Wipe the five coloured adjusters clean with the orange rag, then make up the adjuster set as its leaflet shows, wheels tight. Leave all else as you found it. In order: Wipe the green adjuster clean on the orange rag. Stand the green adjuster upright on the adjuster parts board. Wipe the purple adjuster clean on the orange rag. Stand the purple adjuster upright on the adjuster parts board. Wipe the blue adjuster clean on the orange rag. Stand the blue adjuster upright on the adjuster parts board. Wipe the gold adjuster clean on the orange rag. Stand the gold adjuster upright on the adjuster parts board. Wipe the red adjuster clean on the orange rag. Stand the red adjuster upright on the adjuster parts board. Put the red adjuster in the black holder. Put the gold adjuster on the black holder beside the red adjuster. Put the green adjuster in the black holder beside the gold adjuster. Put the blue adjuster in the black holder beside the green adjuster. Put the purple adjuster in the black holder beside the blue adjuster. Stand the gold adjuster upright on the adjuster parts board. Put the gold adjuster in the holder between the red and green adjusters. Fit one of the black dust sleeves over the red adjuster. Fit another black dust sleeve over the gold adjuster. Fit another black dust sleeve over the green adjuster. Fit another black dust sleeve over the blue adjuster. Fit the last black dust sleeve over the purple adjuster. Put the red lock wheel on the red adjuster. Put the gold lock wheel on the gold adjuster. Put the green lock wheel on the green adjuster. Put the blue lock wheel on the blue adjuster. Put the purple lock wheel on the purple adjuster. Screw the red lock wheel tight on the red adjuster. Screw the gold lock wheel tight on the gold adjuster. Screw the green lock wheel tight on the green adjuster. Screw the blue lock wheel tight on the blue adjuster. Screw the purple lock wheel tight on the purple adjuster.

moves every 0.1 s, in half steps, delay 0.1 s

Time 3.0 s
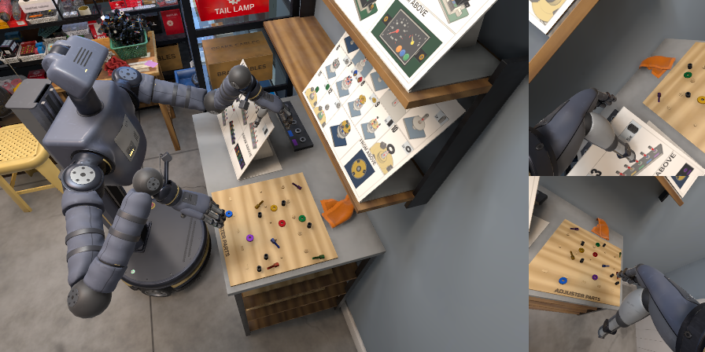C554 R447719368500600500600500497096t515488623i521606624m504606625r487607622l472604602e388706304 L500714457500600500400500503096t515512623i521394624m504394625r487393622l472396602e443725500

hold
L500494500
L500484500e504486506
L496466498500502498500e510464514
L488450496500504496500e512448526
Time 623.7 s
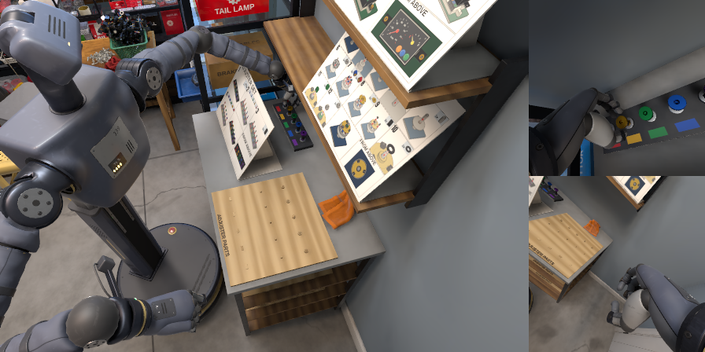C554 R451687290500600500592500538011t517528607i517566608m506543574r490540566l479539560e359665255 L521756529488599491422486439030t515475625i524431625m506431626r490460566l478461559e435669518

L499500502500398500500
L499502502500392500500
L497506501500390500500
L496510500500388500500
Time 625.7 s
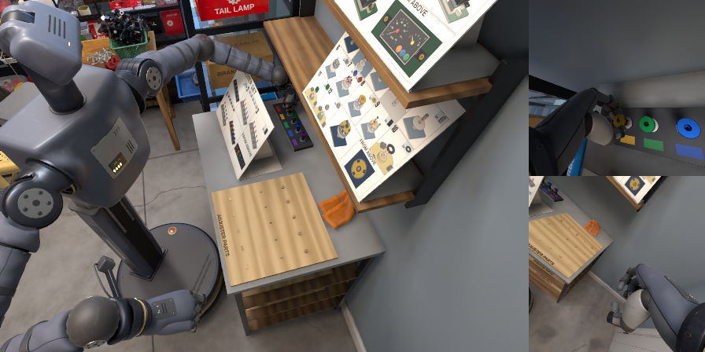C554 R451687290500600501592500539011t517528607i517566608m506543574r490540566l479539560e359665255 L521758529488599491424486436019t516469624i524435625m506435625r490460561l479460556e434673517

L503500499499578497500
L501500498498570499500t500488496i498507498m500506498r500499497l500499498
L501498498500568500500
L501498498500568500500t500489497i499506498r500499498l500499498
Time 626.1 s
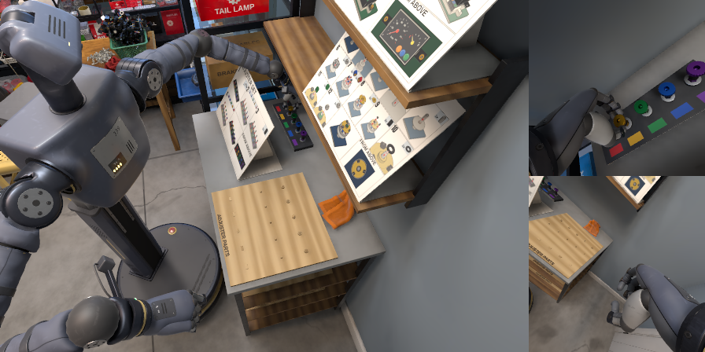C554 R451687290500600501592500538011t517528607i517566608m506543574r490540566l479539560e359665255 L521758529486599498402486485019t515469624i524435625m506436625r490459558l479459553e433672518

L501498498500570500500l500499498
L498498499500574500500t501488497r499499498
L498500499500580500500
L498500499500584500500
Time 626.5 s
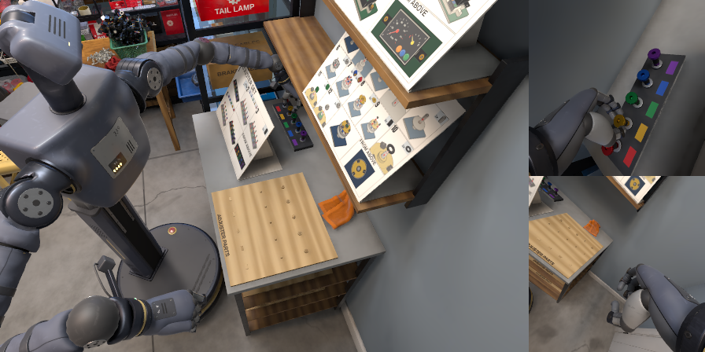C554 R451687290500600500592500538011t517528607i517566608m506543574r490540566l479539560e359665255 L521758529487599505408486537019t515470624i524435625m506436625r490458556l478458551e437680514

L499500497501584498500r500498499
L499500497500560500500
L499500497500528500500
Lt500489497i499505499m500505498
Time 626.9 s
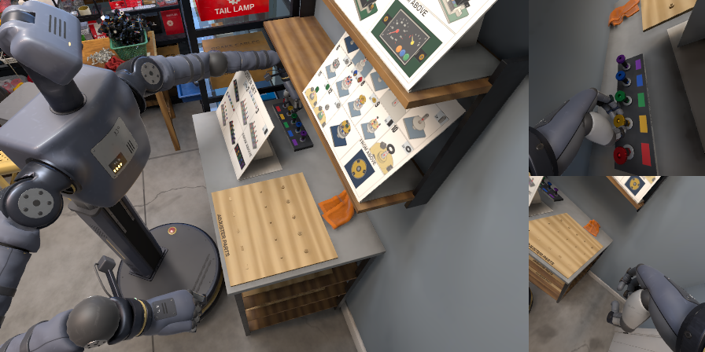C554 R451687290500600500592500538011t517528607i517566608m506543574r490540566l479539560e359665255 L521758529491599510431487572019t515469624i524436625m506436625r490457556l478458551e448684505

hold
hold
L500500500t500490497
Lt500491498i499505499m500505499
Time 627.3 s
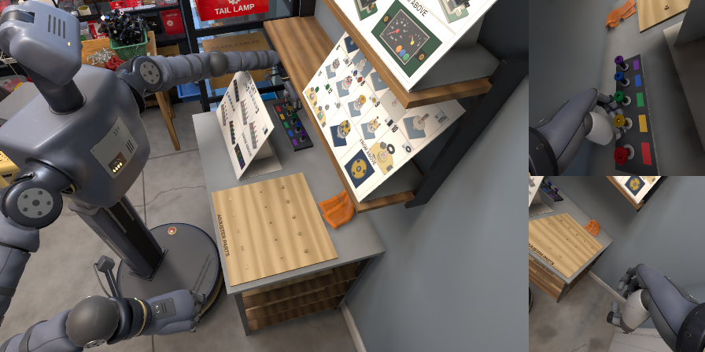C554 R451687290500600500592500538011t517528607i517566608m506543574r490540566l479539560e359665255 L521758529491599510432486572019t515470624i524435625m506435625r490457556l478458551e448684505

Lt500496499i500502499m500502499
Lt500501500i500499500m500499500
Lt500501500i500498500m500498500
Lt500503500i500497500m500497500
